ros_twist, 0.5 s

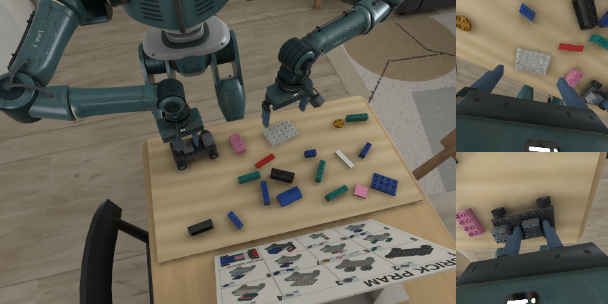R 342 -49 62, 0 0 -100, 18 -98 0, 43. L 327 239 106, 0 0 -100, 28 -96 0, 110. Base. Camera 793 21 752, -50 5 -86, 18 98 -4

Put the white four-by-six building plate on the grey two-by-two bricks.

right_twist: {linear: {x: -0.001, y: -0.062, z: 0.143}, angular: {x: 0.00, y: 0.00, z: -0.06}}
right_gripper: {position: 0.043}
left_twist: {linear: {x: 0.003, y: 0.002, z: -0.107}, angular: {x: 0.00, y: 0.00, z: 0.00}}
left_gripper: {position: 0.110}
cmd_vel: {linear: {x: 0.000, y: 0.000}, angular: {z: 0.000}}
